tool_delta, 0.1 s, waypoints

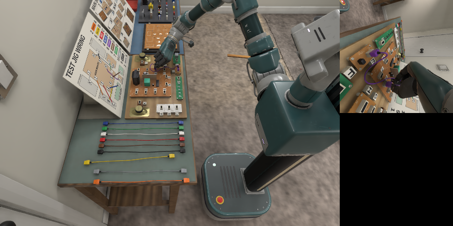R -57 706 790, -69 72 -7, 3 -7 -100, 0, tips 15 38 125, 16 56 126, 6 44 75, -10 40 66, -21 39 60. Base. Camera 1550, 1 82 57, 100 -1 0

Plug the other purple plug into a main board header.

R502500501501501499500t500500500i500500500m500500500r500501499l500500500 B500500500
